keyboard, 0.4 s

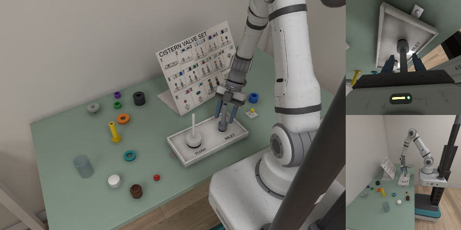R 155 745 722, -27 87 -40, 83 1 -55, 49. Base. Camera 1627, -5 70 71, 100 7 0

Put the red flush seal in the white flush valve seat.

> d2 r84 w2
